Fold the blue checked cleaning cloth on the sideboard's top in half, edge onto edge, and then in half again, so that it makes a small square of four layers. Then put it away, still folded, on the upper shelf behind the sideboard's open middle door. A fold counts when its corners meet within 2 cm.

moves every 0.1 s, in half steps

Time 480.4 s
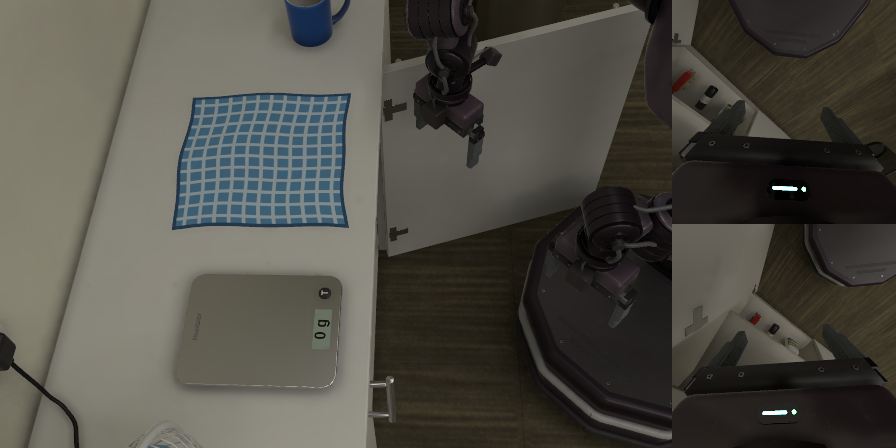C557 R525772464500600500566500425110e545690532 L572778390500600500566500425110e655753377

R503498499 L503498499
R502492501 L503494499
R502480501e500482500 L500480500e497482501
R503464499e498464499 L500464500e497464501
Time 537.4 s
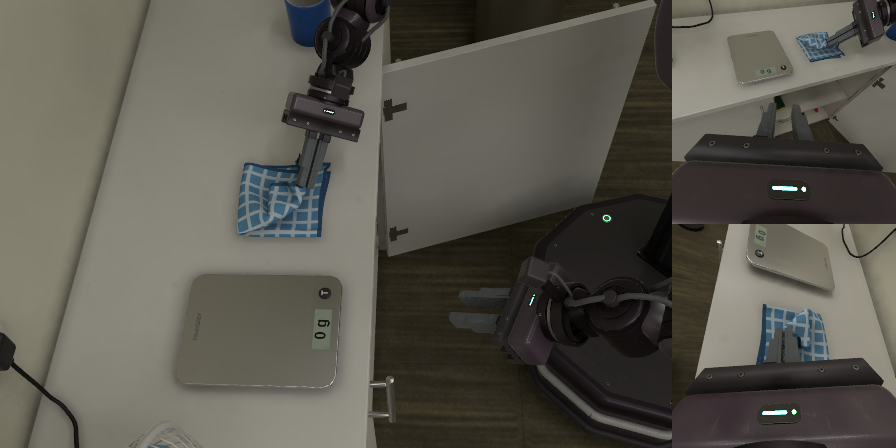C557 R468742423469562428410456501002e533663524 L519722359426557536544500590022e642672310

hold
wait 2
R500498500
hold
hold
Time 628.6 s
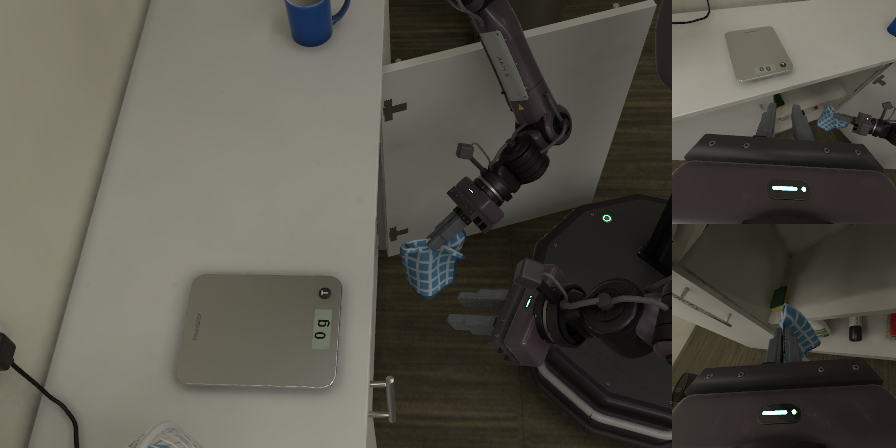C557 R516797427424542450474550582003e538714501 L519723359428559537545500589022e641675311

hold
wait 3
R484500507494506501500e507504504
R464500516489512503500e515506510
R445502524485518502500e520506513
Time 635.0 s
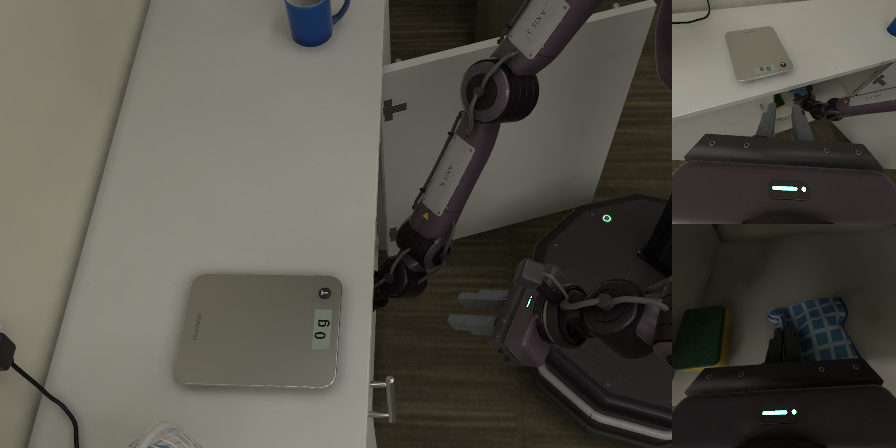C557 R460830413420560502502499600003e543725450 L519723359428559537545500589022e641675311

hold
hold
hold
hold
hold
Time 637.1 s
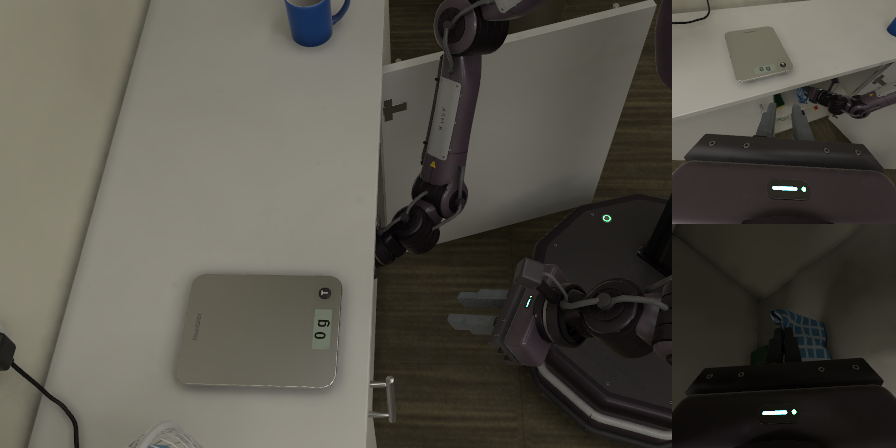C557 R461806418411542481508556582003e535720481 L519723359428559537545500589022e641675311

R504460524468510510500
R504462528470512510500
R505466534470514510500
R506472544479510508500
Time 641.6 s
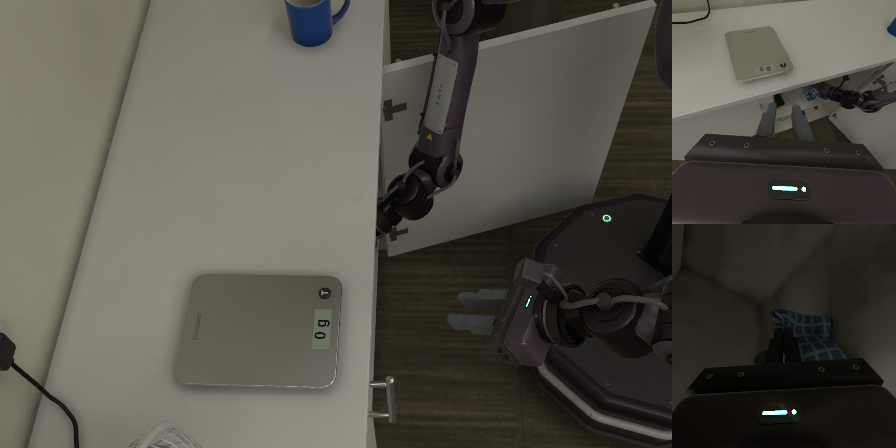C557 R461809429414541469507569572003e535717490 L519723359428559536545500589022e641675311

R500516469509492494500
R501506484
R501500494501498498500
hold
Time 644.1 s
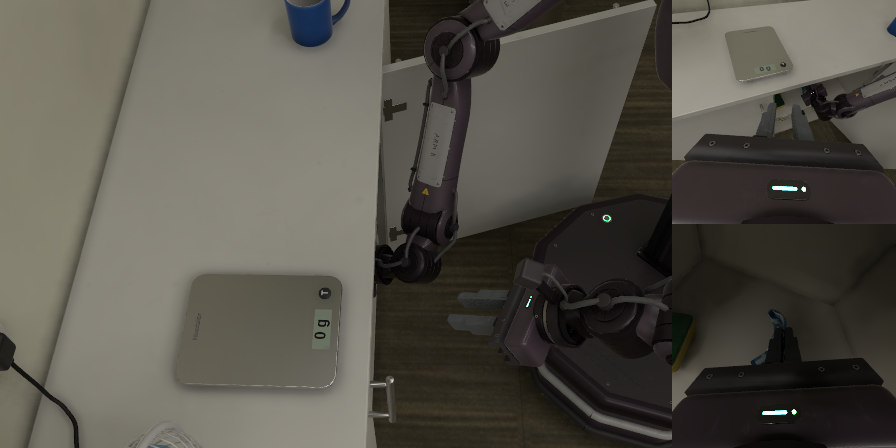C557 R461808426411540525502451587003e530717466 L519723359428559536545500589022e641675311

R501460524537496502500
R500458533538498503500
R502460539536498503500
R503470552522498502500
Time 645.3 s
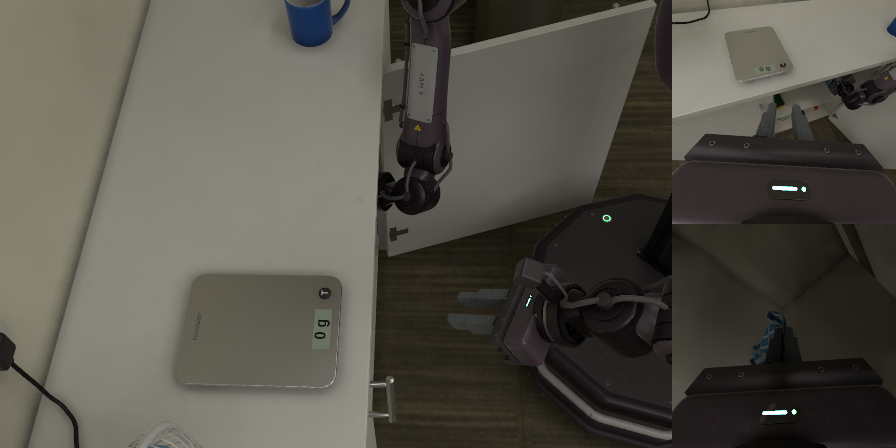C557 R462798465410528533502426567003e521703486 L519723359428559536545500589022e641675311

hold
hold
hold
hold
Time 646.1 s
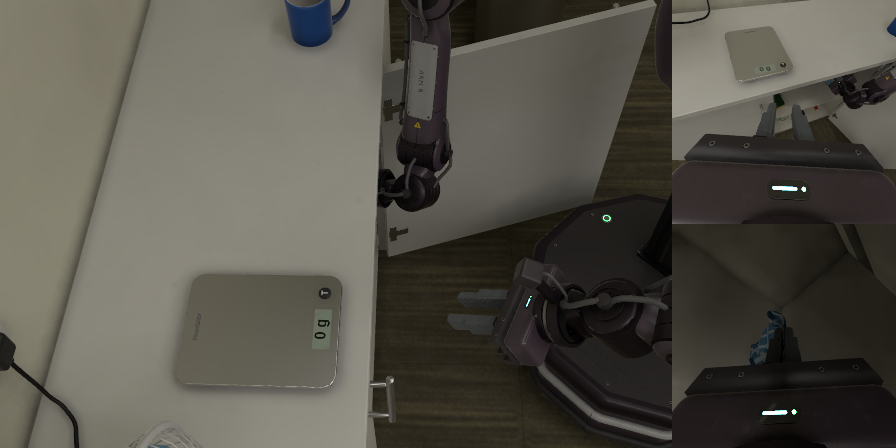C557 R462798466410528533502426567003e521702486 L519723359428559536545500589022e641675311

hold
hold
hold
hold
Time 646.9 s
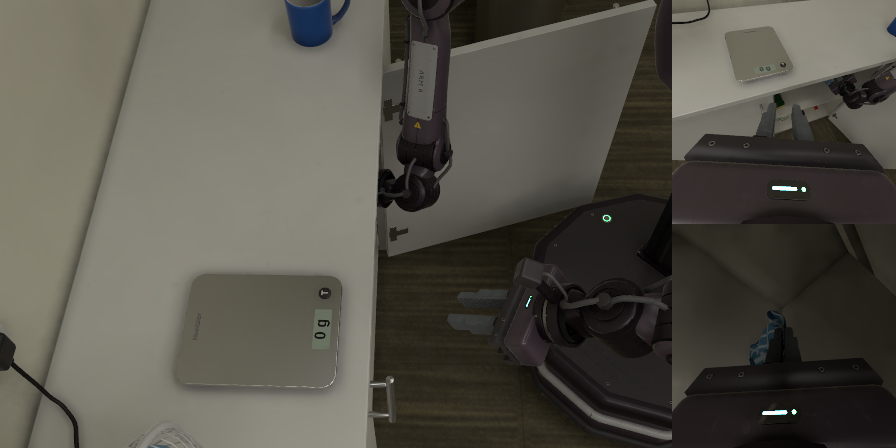C557 R462798466410528533502426567003e521702486 L519723359428559536545500589022e641675311

R500520455504502498500
R498530435503506495500
R500538425500506493500
R502540421493506493500
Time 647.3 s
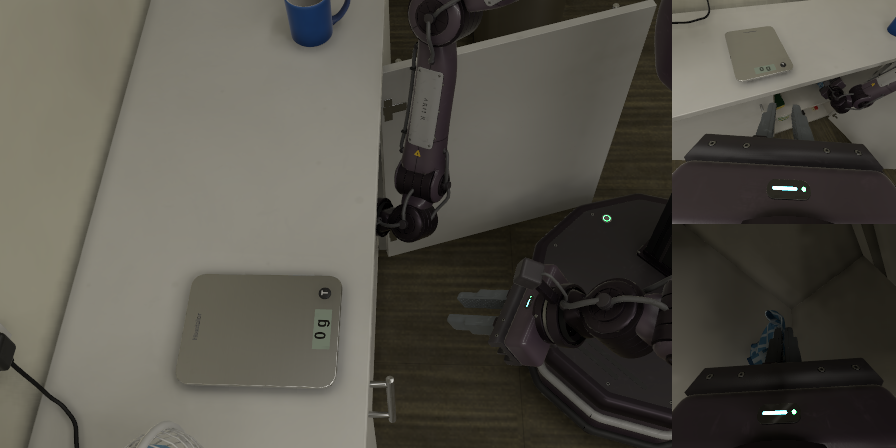C557 R461805453412531537501425566003e525711477 L519723359428559536545500589022e641675311

R502538421485508493500
R500534432475508494500
R503532443468504494500
R500530451465502495500
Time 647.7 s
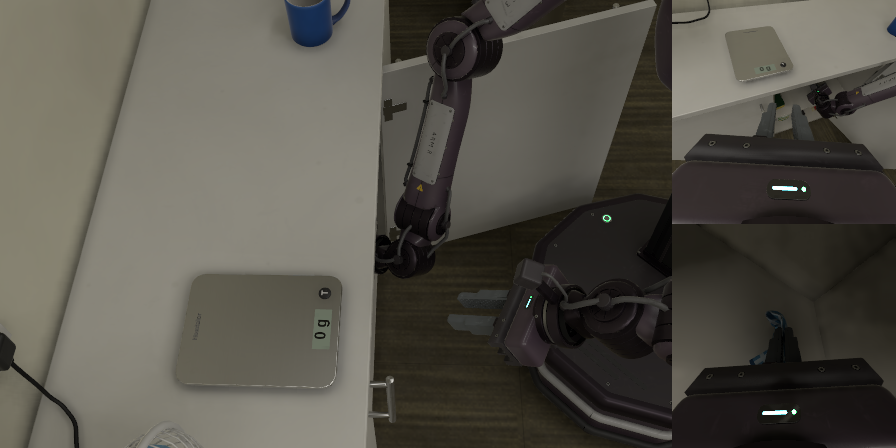C557 R461814438416541535502437578003e531718467 L519723359428559537545500589022e641675311

R499530452465502495500
R500530458464504497500
R502528459463502496500
R501526461463500496500
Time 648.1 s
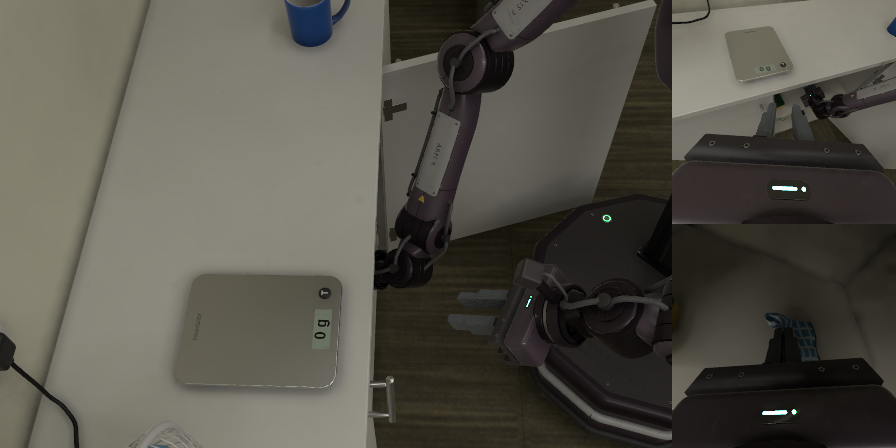C557 R461821428418552524502460592003e535721463 L519723359428559537545500589022e641675311

R501526465464500497500
R502526466464500497500
R501524468464502497500
R501524468466500498500
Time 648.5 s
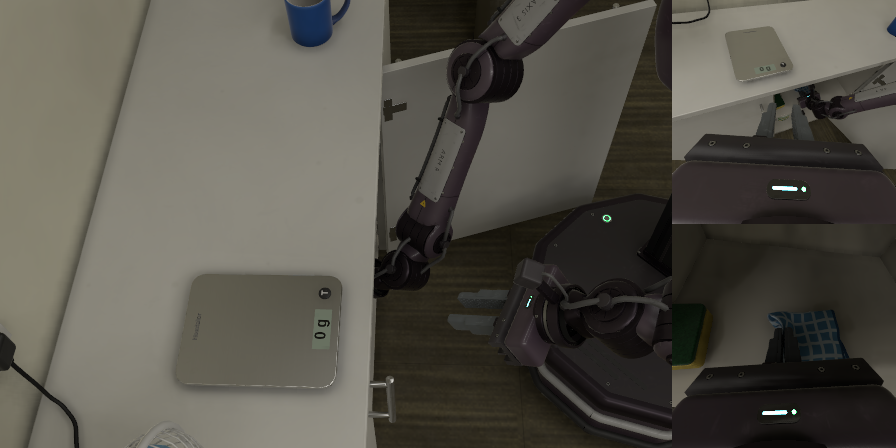C557 R460827420420559510502486599003e539724459 L519723359428559536545500589022e641675311

R501520472471500498500
R501510487
R502500497496500500500
hold
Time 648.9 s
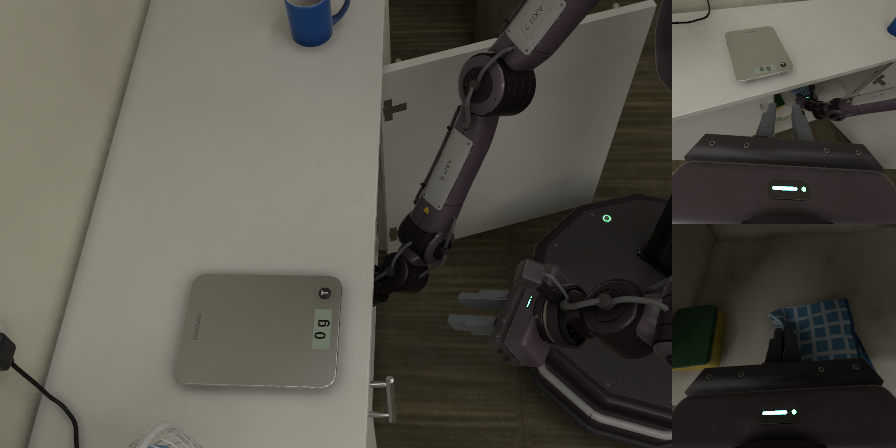C557 R460830416420560502502499600003e542725455 L519723359428559537545500589022e641675311

hold
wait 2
R501496503
hold
hold
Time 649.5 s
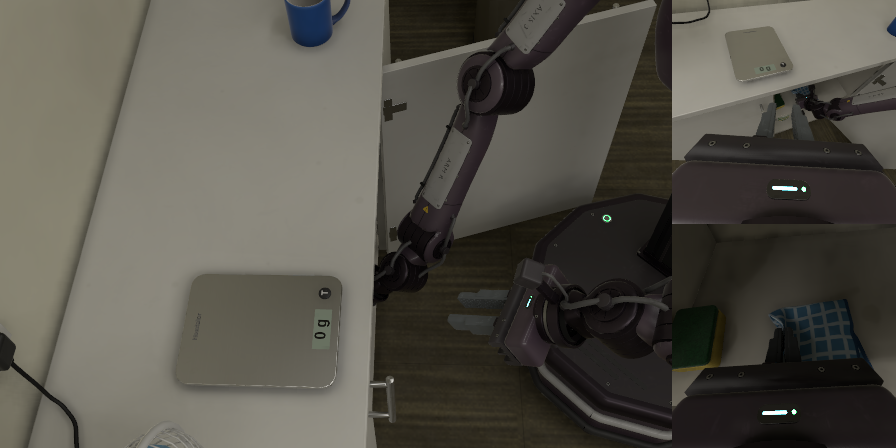C557 R460830416420560502502499600003e542725455 L519723359428559537545500589022e641675311

hold
R501498506498500499500
R503500511
R502500513
R504500509
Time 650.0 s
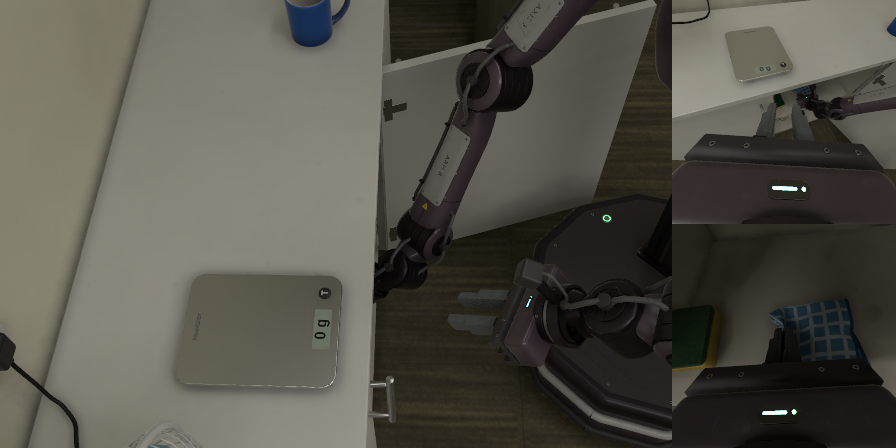C557 R460831418420561502502500600003e541725457 L519723359428559537545500589022e641675311

R503500507499500502500
hold
hold
hold
R502496501500500500521
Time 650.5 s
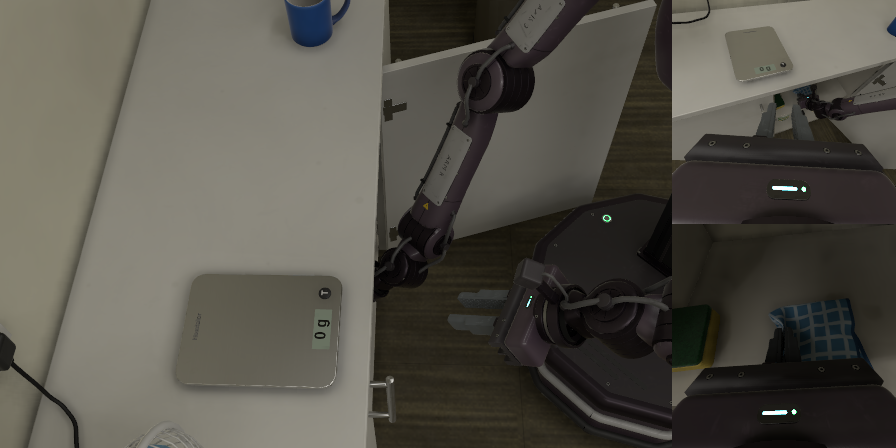C557 R460831419420560502502500600003e542726456 L519723359428559537545500589022e641675311

hold
hold
hold
hold
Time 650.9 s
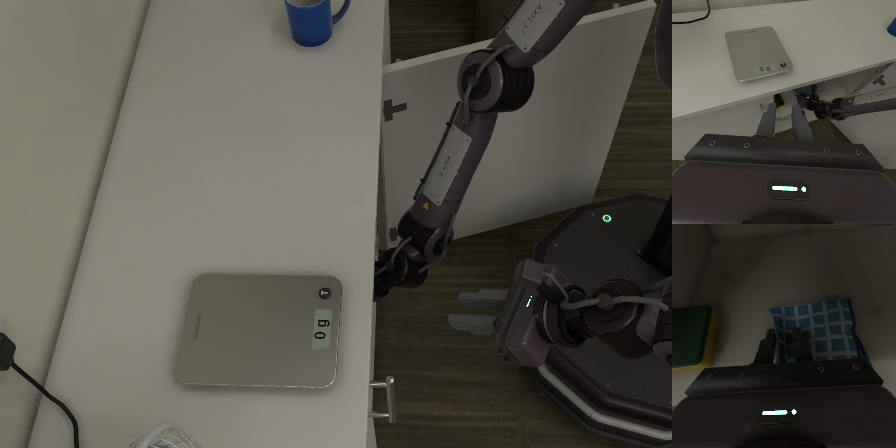C557 R460831419420560502502500600024e542726456 L519723359428559537545500589022e641675311

hold
R504490500
R511478502
R517468503
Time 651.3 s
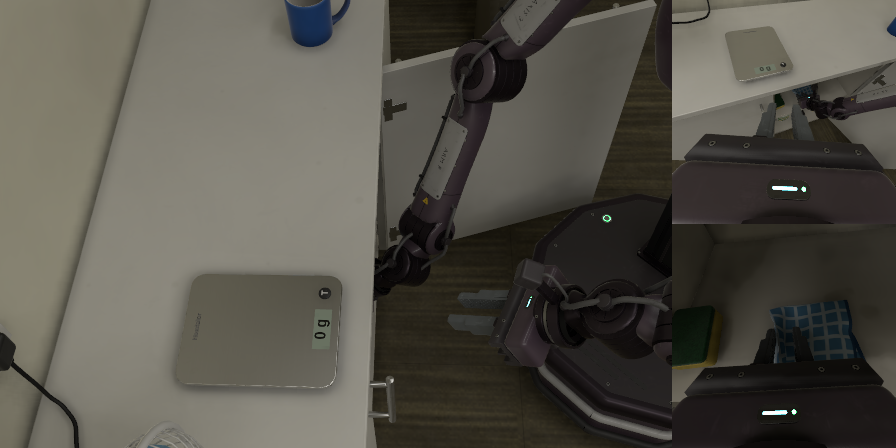C557 R462828419420560502502500600024e540725461 L519723359428559537545500589022e641675311

R521462501500500500503
R530466505
R544472509
R554478512500500500505
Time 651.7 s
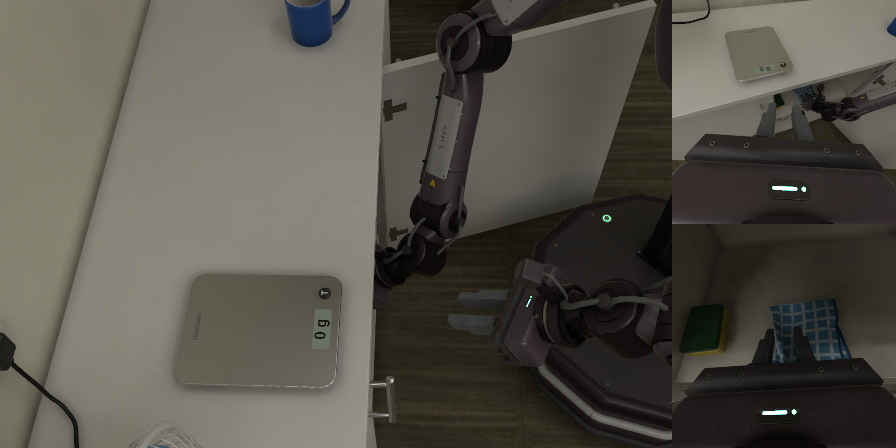C557 R470822420420560502502500600029e535721473 L519723359428559537545500589022e641675311

R555484513
R551490513
R541492509
R525494506
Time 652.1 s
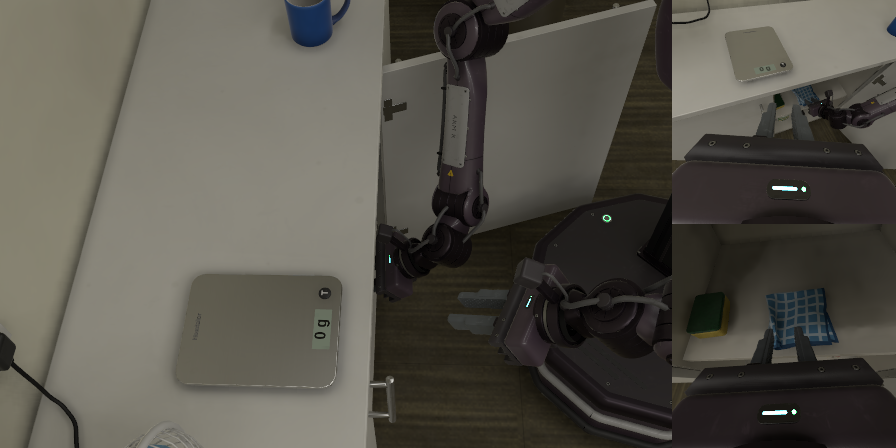C557 R480820422420561502502500600029e534720479 L519723359428559537545500589022e641675311

R511496502
hold
R502498501
hold
R494502506500500500478
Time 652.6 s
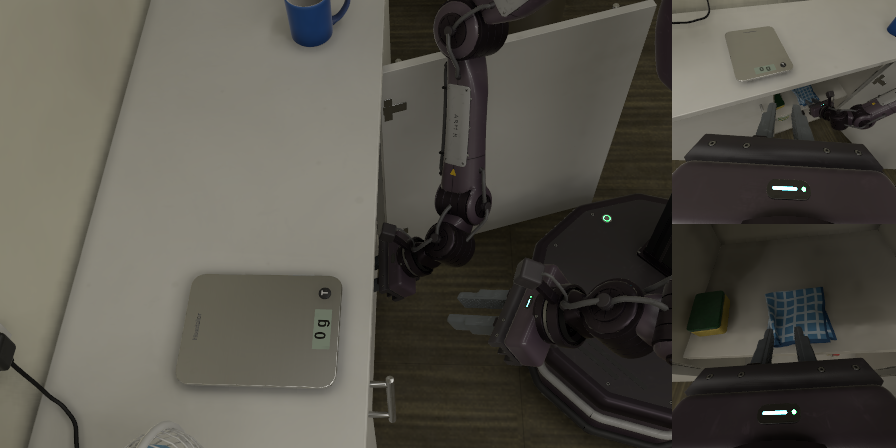C557 R480820423420560502502500600029e534720480 L519723359428559537545500589022e641675311

R482508510
R476516511500498500500
R479524508
R487524499
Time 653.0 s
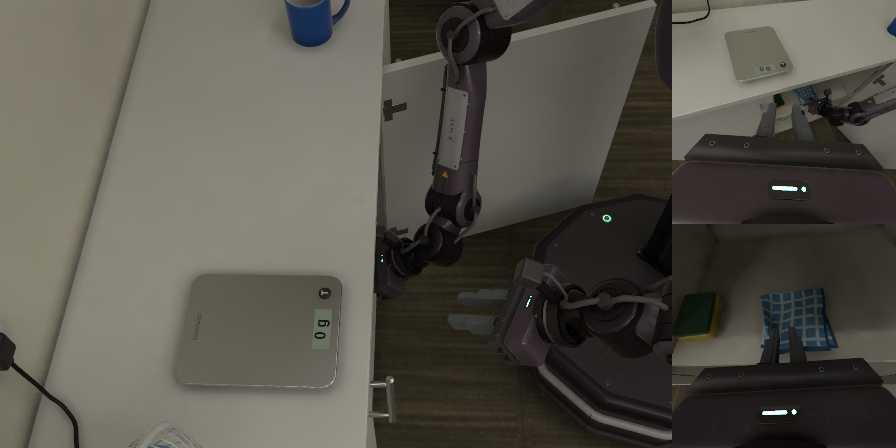C557 R475824424420560501502500600005e535721478 L519723359428559536545500589022e641675311

R493516484
R499510476
R501508475
R500510477
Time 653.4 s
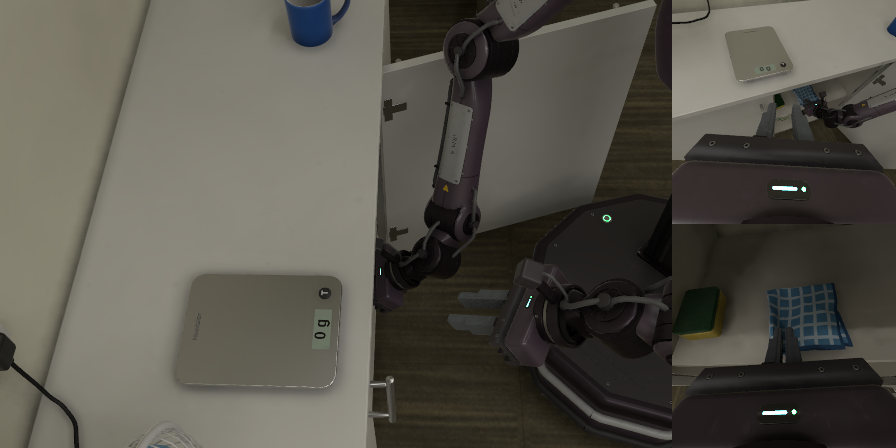C557 R474827420420561501502500600004e538724472 L519723359428559536545500589022e641675311

R499512478
R501514484
R503514492
R502514497
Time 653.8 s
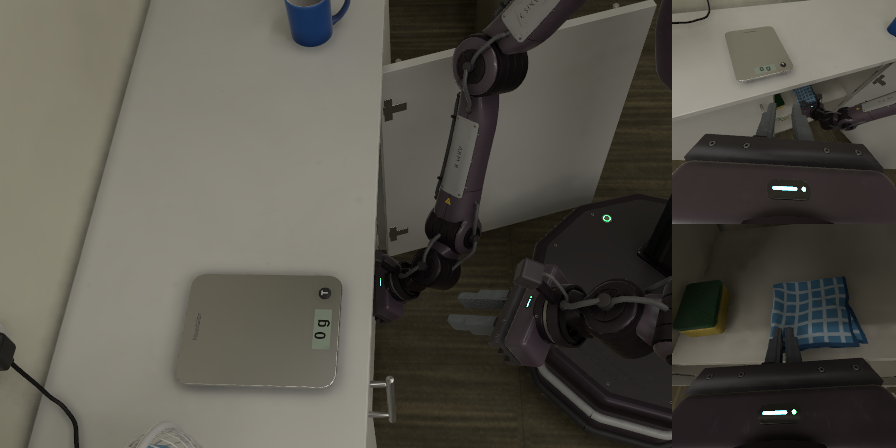C557 R474831417420560501502500600004e541726465 L519723359428559537545500589022e641675311

R503514499
R503510499
hold
R502496501500500500500
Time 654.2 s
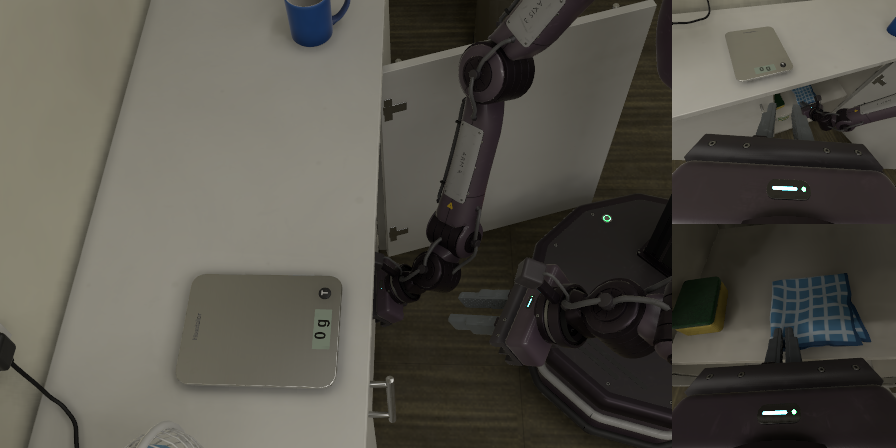C557 R474832416420560501502500600004e543727463 L520723359428559537545500589022e641675311

R504482500
R507468507500500500504
R513462517
R524464529500500500506
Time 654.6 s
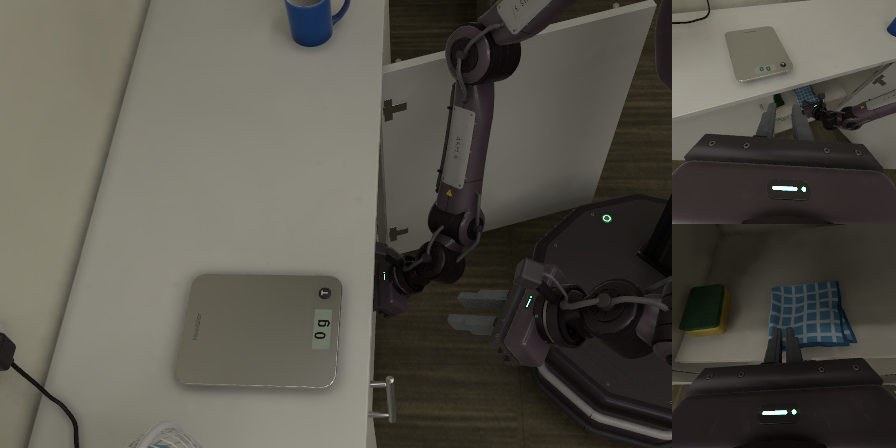C557 R477826419420560501502500600010e538724470 L519723359428559537545500589022e641675311

R532464539
R531468541
R525476535
R515486521
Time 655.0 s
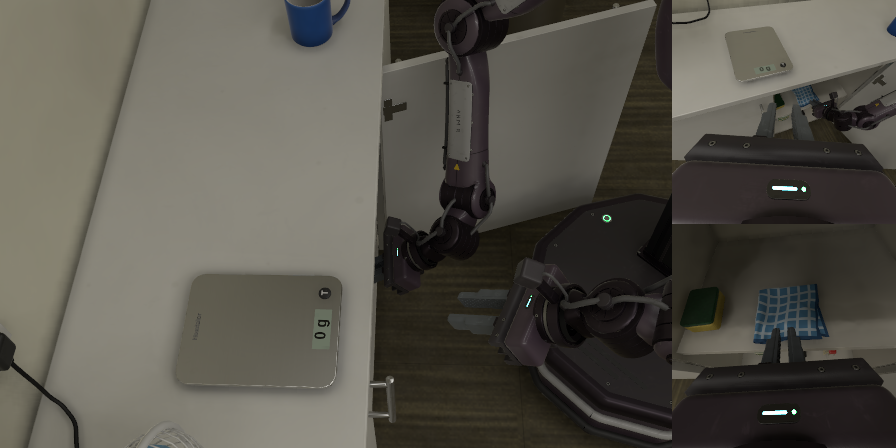C557 R483820427420560501502500600010e535720482 L519723359428559536545500589022e641675311

R507494507
R502496501500500500503
hold
hold
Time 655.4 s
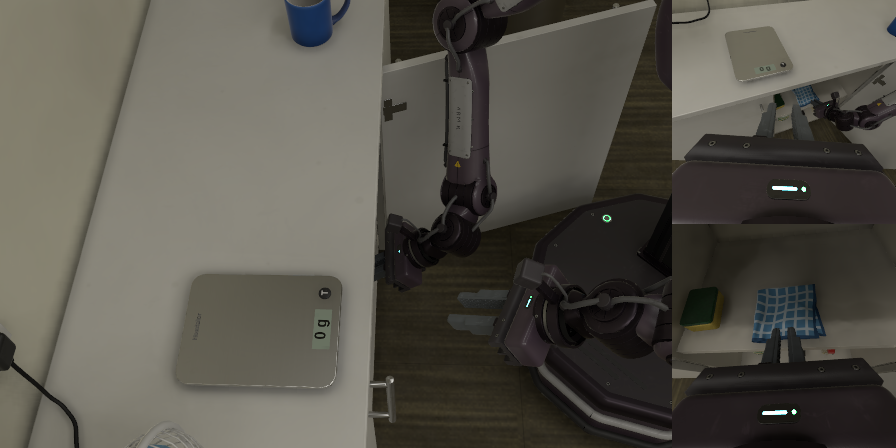C557 R483820427420561501502500600010e534719483 L519723359428559537545500589022e641675311

hold
hold
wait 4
R501500498
hold
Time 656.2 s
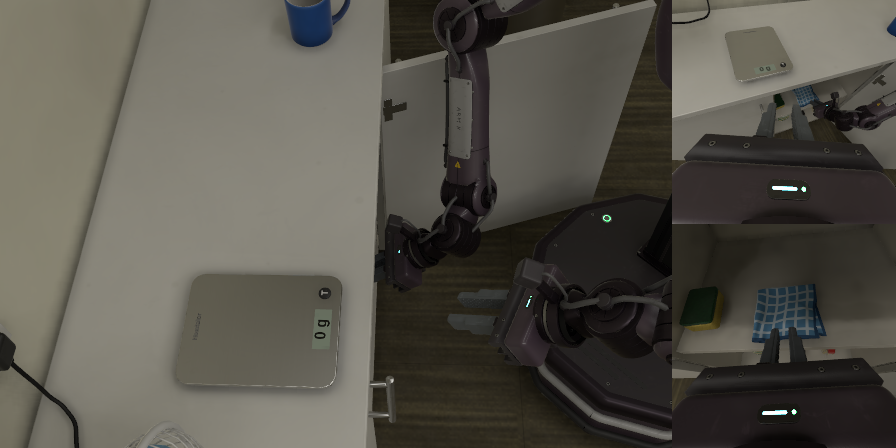C557 R483820427420561501502500600013e534719483 L519723359428559537545500589022e641675311

hold
hold
R514500508499500509500
R528502520501502517500
R536506529501502524500e531530470
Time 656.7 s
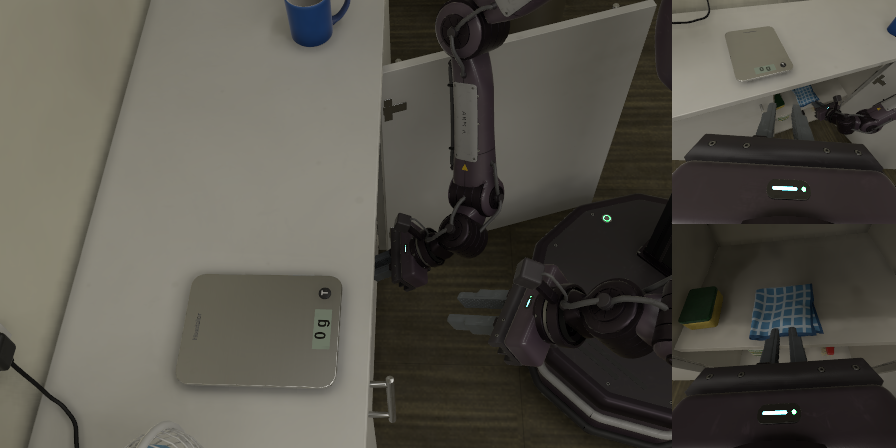C557 R486820429417556502502500600013e536721480 L519723359428559537545500589022e641675311

R535508538503500530500
R528510541502500534500
R516508538499500535500
R511504531500500531500
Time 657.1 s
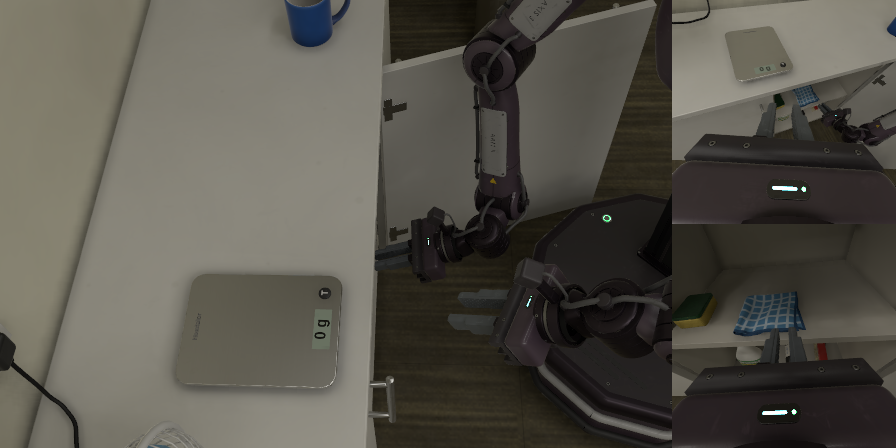C557 R491823437406534502502500600013e547730472 L519723359428559536545500589022e641675311

R509502524500500523500
R505500515502500513500
hold
R499500502500502500500
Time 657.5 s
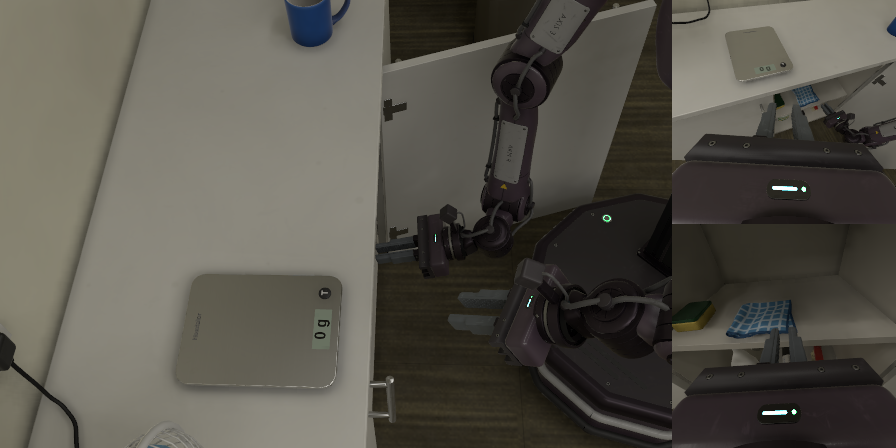C557 R492823440403524502502499600013e556733468 L519723359428559537545500589022e641675311

hold
hold
hold
R502506501e501508498 L502506501e497508501
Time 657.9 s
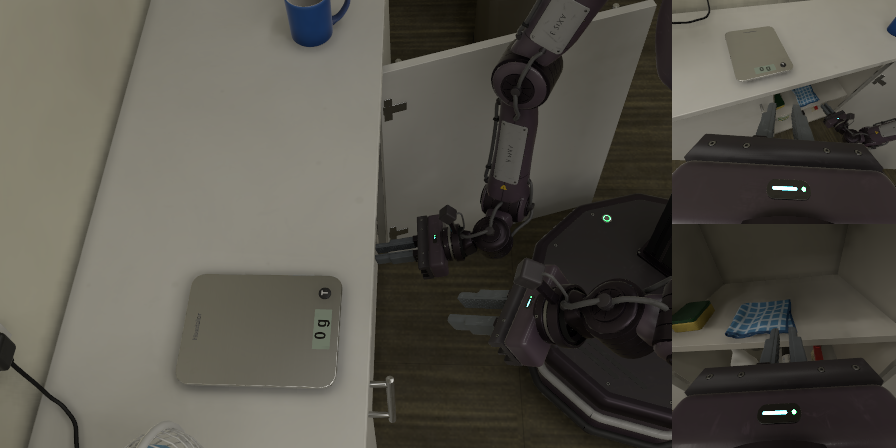C557 R492824440403524503503500600013e556734467 L519723359428559537545500589022e641675311

R500518500e501522498 L502520501e497522501
R501532498e501536498 L502534501e497536501
R502544501e506544494 L502544501e497544501
R502552501e514546490 L502550501e499546502
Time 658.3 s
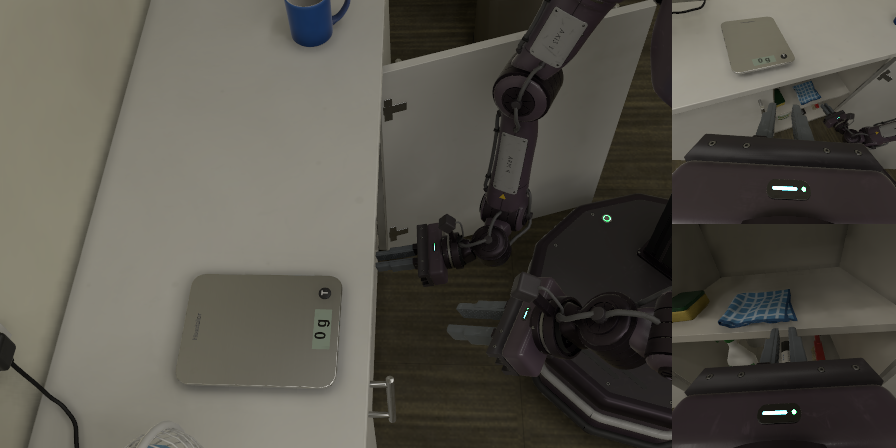C557 R492832440403524503503500600013e557740467 L519732359428559537545500589022e641682311

R502546501e509544494 L502546501e497544501
R502542501e502542497 L502542501e497544501
R500540500e498540499 L502538501e497542501
R500536500e497540501 L502538501e497540501
